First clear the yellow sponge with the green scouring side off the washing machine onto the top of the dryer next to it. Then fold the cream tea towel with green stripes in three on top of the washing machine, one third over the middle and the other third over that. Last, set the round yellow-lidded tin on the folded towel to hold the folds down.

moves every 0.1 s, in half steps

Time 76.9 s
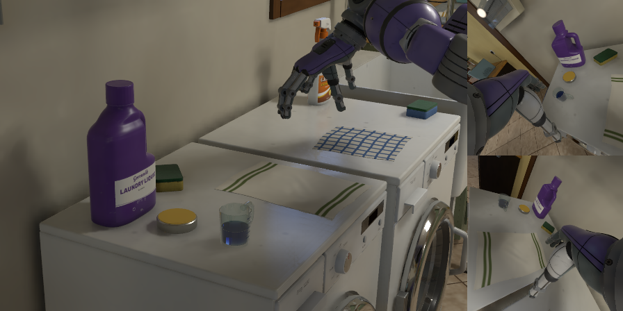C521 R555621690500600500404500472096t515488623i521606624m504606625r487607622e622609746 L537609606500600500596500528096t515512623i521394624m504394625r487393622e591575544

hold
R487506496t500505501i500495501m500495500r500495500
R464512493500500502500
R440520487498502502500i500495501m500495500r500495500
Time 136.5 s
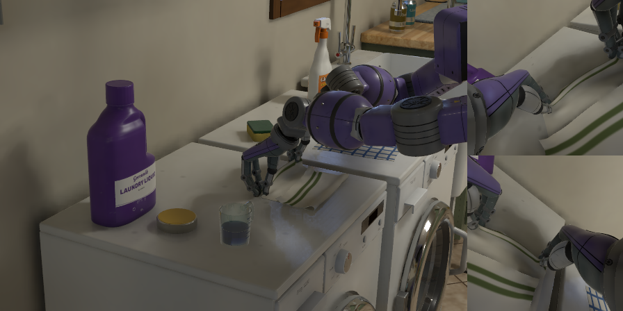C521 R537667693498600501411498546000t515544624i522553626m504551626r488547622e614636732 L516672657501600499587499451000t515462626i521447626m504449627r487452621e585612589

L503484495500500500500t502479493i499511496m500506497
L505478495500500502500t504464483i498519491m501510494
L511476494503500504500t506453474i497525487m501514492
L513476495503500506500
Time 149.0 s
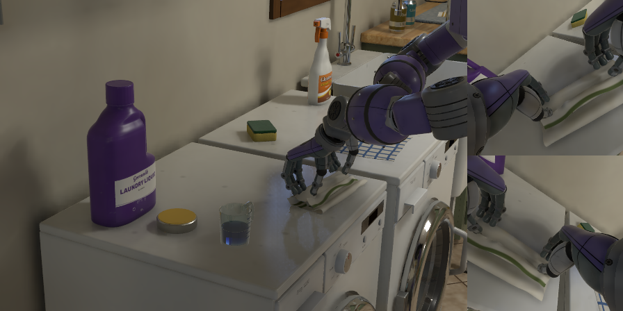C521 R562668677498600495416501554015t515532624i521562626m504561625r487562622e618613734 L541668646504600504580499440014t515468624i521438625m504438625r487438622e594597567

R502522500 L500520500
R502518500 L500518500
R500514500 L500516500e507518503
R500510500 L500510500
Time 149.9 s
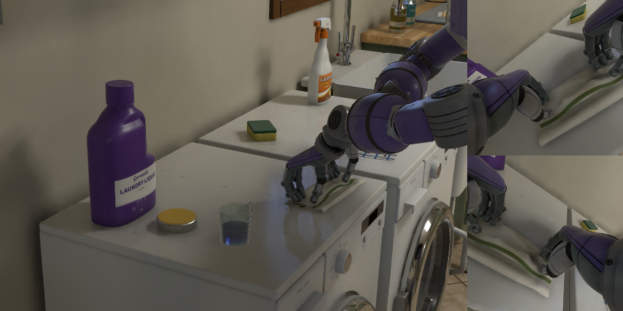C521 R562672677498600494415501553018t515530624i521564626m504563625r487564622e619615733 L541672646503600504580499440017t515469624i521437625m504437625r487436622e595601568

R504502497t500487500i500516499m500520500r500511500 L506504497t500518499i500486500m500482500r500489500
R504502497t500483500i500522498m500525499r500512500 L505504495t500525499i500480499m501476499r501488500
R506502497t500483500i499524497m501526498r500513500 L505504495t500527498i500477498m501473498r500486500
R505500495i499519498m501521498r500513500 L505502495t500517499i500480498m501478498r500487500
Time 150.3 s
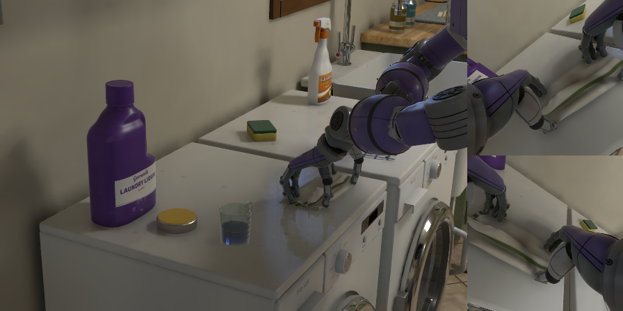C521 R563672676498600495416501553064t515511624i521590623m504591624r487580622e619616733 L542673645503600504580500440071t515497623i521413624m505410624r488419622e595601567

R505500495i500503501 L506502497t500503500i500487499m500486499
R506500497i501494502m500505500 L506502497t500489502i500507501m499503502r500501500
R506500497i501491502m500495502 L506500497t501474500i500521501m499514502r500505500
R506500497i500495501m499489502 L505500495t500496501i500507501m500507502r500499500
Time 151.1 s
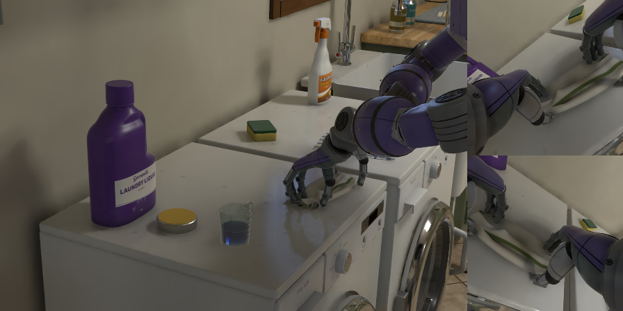C521 R566672675497600495416501553063t515507624i521585625m504585625r487586622e620617733 L545672644503600504580500440034t516471623i521428625m504416625r487419622e596601564

R505502495 L507502495t500491498i500508499m500506500r500508500
R505502495 L505502495t500501501m500505500r500508500
R506502497 L505502495t499504501i500501500r500507500
R507502497 L505502495t500504501r500505500
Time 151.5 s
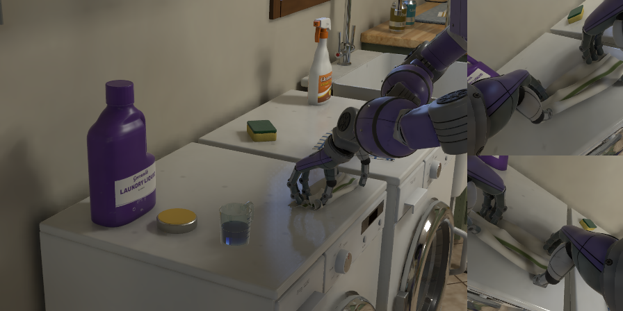C521 R567672674497600495415500553062t515507624i521585625m504584626r487586622e620617732 L546672643503600504580500440028t516470623i521432624m504421625r487428622e596601563

R507502497m500499500 L505502495t500504501i500499501m500502501r500503500
Lt500503501
Lt500503501
Rm500500499 Lr500501500
Rm500501500
Lr500501500
hold
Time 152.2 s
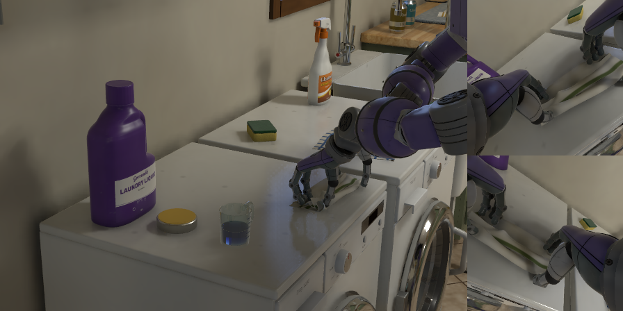C521 R567672674497600495415501553063t515507624i521585625m504585625r487586622e620618732 L546672643503600504580500440032t516474624i521432625m504422625r487431622e596601562

L502500498497500496500
L504496497
Rm500501500 L504494497497500494500
L502494498497500494500
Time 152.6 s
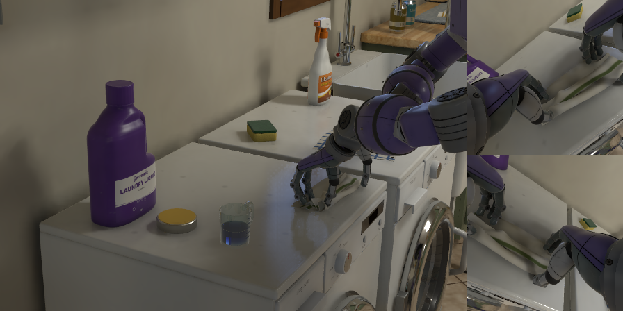C521 R567672674497600495415501553063t515507624i521585625m504585625r487586622e620618732 L547671642506600502580497440032t516474624i521432625m504422626r487432622e596600562

L502494498495500493500r500501500
L504494497494500491500
Rm500501501 L502494498492500491500
L502496498492500489500
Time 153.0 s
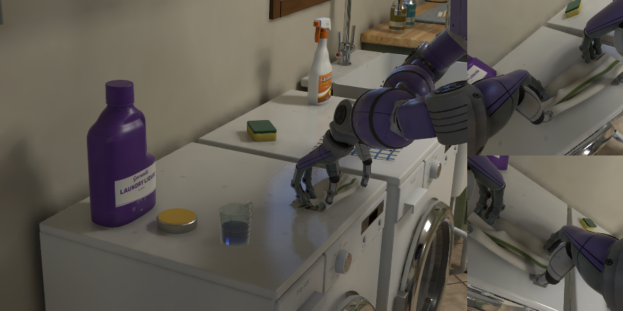C521 R567672674497600495415501553063t515507624i521585625m504585625r487586622e620618732 L548670641511599497580489441032t516474624i521432625m504422626r488432622e594598563

L504496499492502489500
L504496497494502491500
Rm500502500 L504496497494500491500
L504496497494500491500
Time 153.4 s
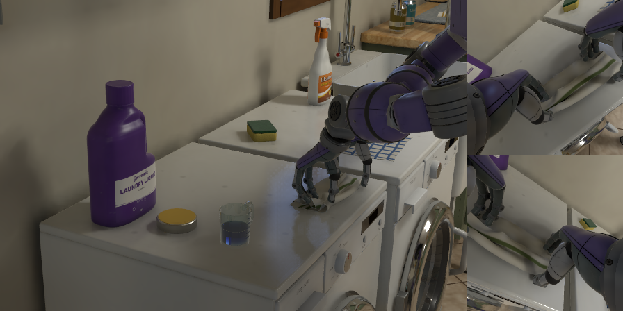C521 R567672674497600495415501553063t515507624i521585625m504586625r487586622e620618732 L549670641518598493578481441032t516474624i521432625m504422626r488432622e593596566

Lt499506500i500494500m500503500r500493500
Lt499512500i500489500m500498500r500488500
Lt500516500i500484500m500491500r500484500
Lt500513500r500488500
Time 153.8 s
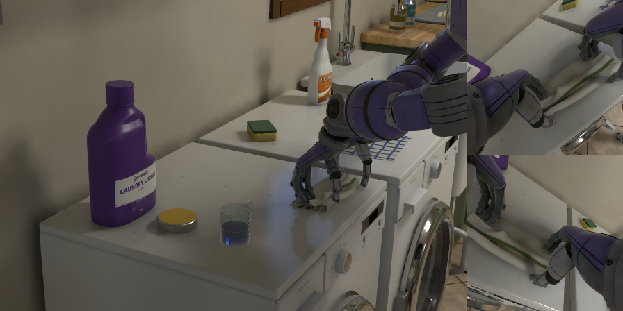C521 R567672674497600495415501553063t515507624i521585625m504586625r487586622e620618732 L549669640520598492578479441054t515487624i521418625m504418626r487418622e593595567

hold
Rm500501501 Lt500503500
hold
L502500500
L505502495
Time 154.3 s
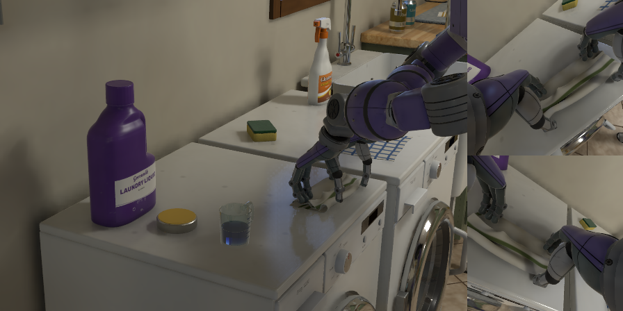C521 R567672674497600495415501553063t515507624i521585625m504586626r487586622e620618732 L549669640520598492578479441063t515492624i521414625m504414625r487414622e593595567

L508504490
L510504488
L512502489
L514500489
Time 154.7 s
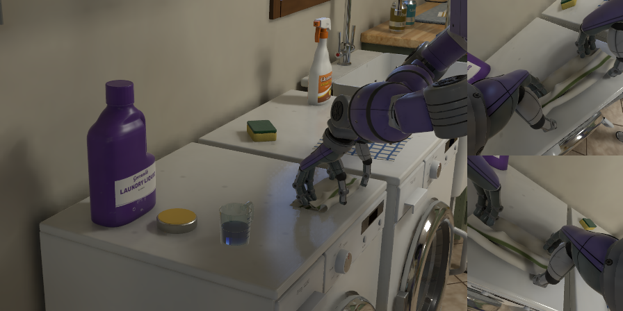C521 R567672674497600495415501553063t515507624i521585625m504586626r487586622e620618732 L551670638520598492578479441063t515492624i521414625m504414625r487414622e594595564

L516500489
L516500489
L516498489
Rm499502500 L516496489
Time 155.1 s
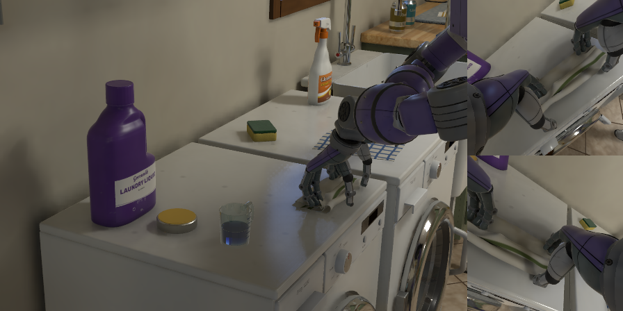C521 R567672674497600495415501553063t515507624i521585625m504586626r487586622e620618732 L554670636519598492578480441063t515492624i521414625m504414625r487414622e594595560

L516496489
L517496491
Rm500501500 L516496489
L517498491
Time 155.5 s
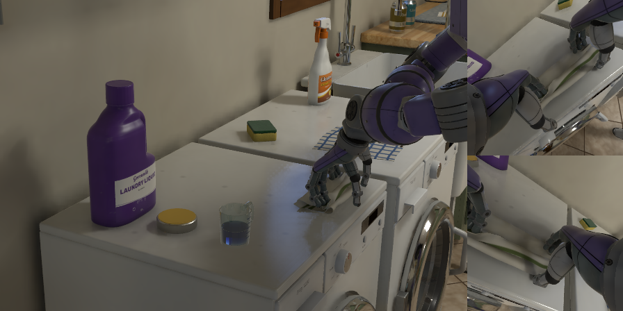C521 R567672674497600495415501553064t515507624i521585625m503586625r487586622e620618732 L558669634519598492578480441063t515492624i521414625m504414625r487414622e595594557

L514500489
L514502489
L513504491
hold
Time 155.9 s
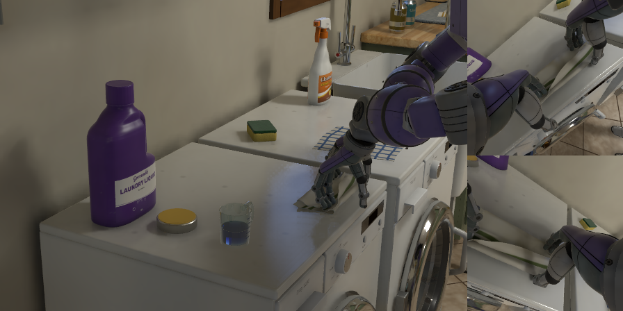C521 R567672674497600495415501553064t515507624i521585625m504586625r487586622e620618732 L561669632519598492578480441063t515492624i521414625m504414625r487414622e596594554

hold
L500500500
Rm501500500
R500500498500500498500 L500502500
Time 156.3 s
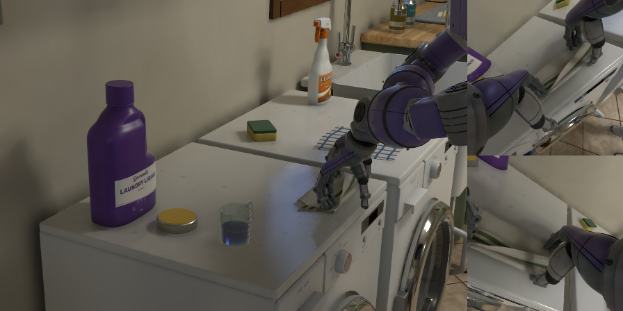C521 R567672674497600495415501553063t515507624i521585625m504586625r487586622e620618732 L561669632520598492578479441063t515492624i521414625m504414625r487414622e596594554

R500496498497500496500 L500504500
R498492500497500493500m500500501e489488506 L500506500
R498490500494500491500 L500506500
R498492500494500491500
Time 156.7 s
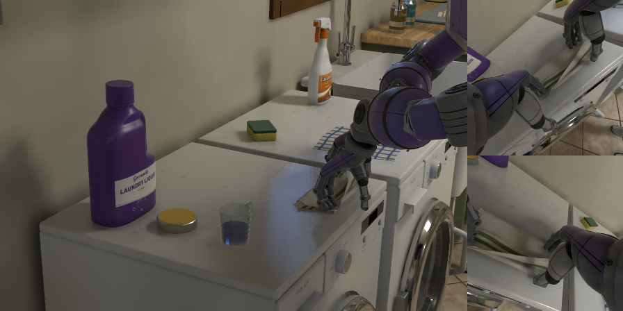C521 R567671673502600492416506553064t515507624i521586625m504587626r487586622e619616733 L561670632520598492578479441063t515492624i521414625m504414625r487414622e596595554

R500494498492500489500m500499500 L500502500
R502494498491500487500
R505494495491498487500
R509496492494498489500 Lm499500500
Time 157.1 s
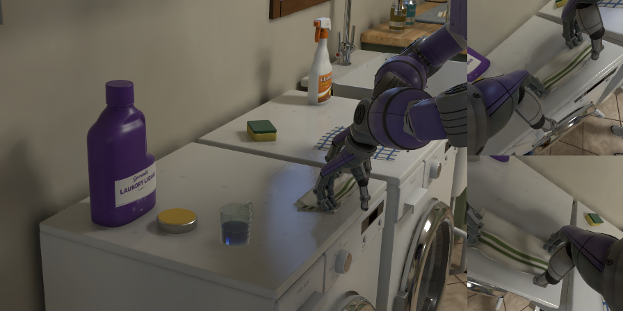C521 R568669673510599487416515552063t515507624i521586625m504586626r487586622e618614734 L561670632520598492578479441063t515492624i521414625m504414625r487414622e596595554

R511498492
R512500489497500496500
R516502489497500496500 Lm500499500
R517500491497500496500
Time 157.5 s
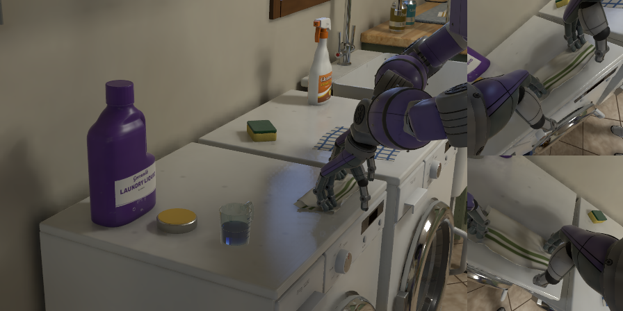C521 R571669671514598485417520552063t515507624i521586625m504586626r487586622e618615734 L561670632520598492578479441063t515492624i521414625m504414625r487414622e596595554

R517498491497500494500
R515498491497500493500
R513496491494500491500
R513494491494498489500
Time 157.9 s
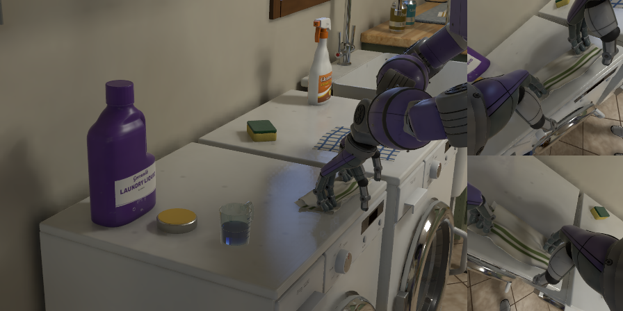C521 R574669669518597482418525551063t515507624i521586625m504586626r487586622e618615733 L561670632520598492578479441063t515492624i521414625m504414625r487414622e596595554

R513492491491498487500
R513492491491500487500
R513496491491500487500
R513498491494500489500
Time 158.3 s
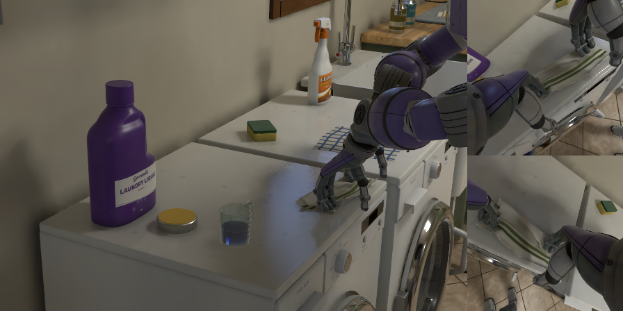C521 R577667667527594477420535549063t515507624i521586625m504586626r487586622e618614734 L561670632520598492578479441063t515492624i521414625m504414625r487414622e596595554

R513500491494498491500
R513498493495498493500
R507500497
hold
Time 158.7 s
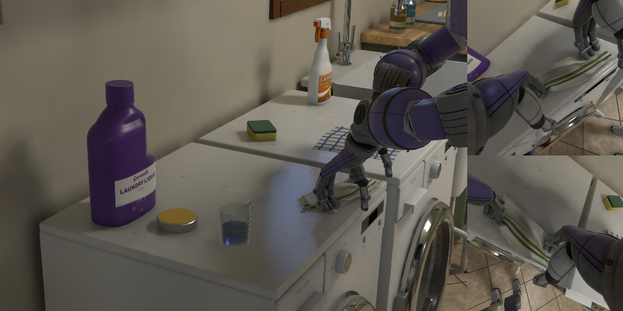C521 R580667665531591474422541547063t515507624i521586625m504586626r487586622e618614734 L561670632520598492578479441063t515492624i521414625m504414625r487414622e596595554

Lm501500500
hold
hold
R496500503503502504500
R491502506505502507500
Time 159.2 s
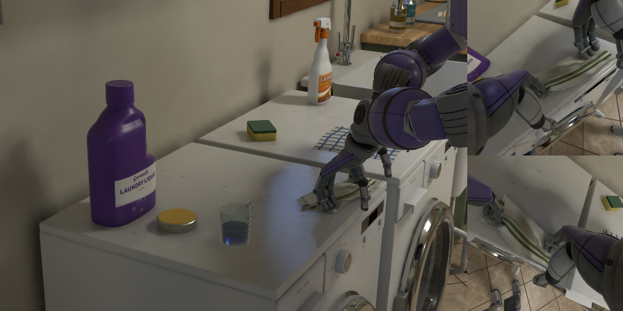C521 R579667666530592475421539548063t515507624i521586625m504586626r487586622e618614734 L561670632520598492578479441063t515492624i521414625m505414625r487414622e596595554

R487504509506500511500
R487504509508500511500 Lm499499500
R489506508509500513500
R489506506509502517500
